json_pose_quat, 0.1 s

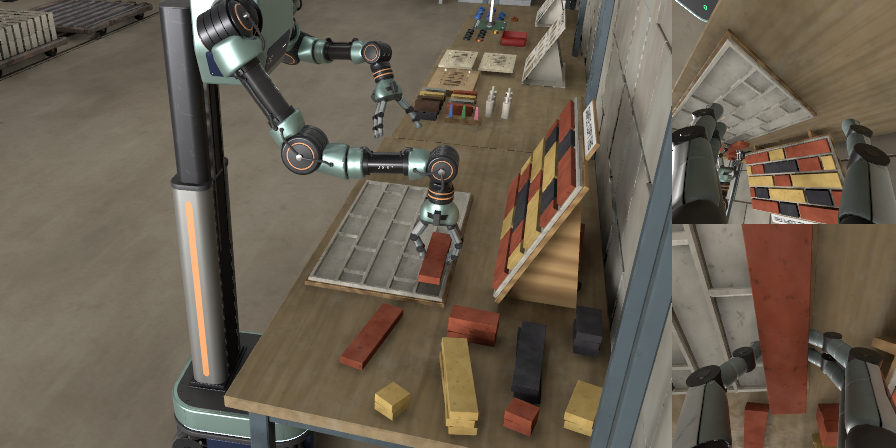R 572 -269 925, 0 0 -100, 100 -10 0, 44, tips 0 -30 145, 12 31 146, -12 31 146. L 422 271 1033, 35 -40 -85, 74 67 0, 126, tips 0 75 145, 12 -74 147, -12 -74 147. Base. Camera 591 -1727 1791, -16 86 -48, 98 18 0
{"right": {"position": [0.572, -0.269, 0.925], "rotation": [0.001, 0.741, 0.671, 0.001], "gripper": 0.044, "thumb": [0.000, -0.030, 0.145], "index": [0.012, 0.031, 0.146], "middle": [-0.012, 0.031, 0.146]}, "left": {"position": [0.422, 0.271, 1.033], "rotation": [0.253, 0.390, 0.878, -0.113], "gripper": 0.126, "thumb": [0.000, 0.075, 0.145], "index": [0.012, -0.074, 0.147], "middle": [-0.012, -0.074, 0.147]}, "base": [0.000, 0.000, 0.000]}

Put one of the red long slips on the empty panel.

{"right": {"position": [0.573, -0.271, 0.910], "rotation": [0.001, 0.741, 0.671, 0.002], "gripper": 0.029, "thumb": [0.000, -0.005, 0.137], "index": [0.012, 0.010, 0.140], "middle": [-0.012, 0.011, 0.141]}}
